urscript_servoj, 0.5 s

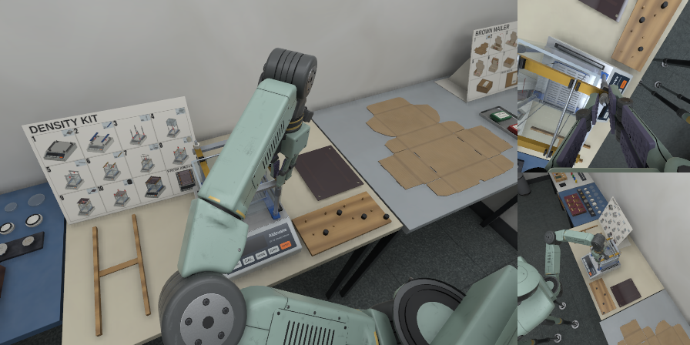R joints -56 113 60 108 57 109 16, 605 -39 1072, 0 0 -100, -99 -17 0, 14. Torso joints 606. Base. Camera 325 251 1542, 50 -41 -76, -62 -79 1
servoj([-0.9708, 1.9774, 1.0388, 1.8814, 0.9888, 1.8992, 0.2823])
rq_move(225)
set_torso([0.606])
set_base([0.000, 0.000, 0.0000])

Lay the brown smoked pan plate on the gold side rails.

servoj([-0.9677, 1.9819, 1.0365, 1.8753, 0.9851, 1.9020, 0.2817])
rq_move(200)
set_base([0.000, 0.000, -0.0001])
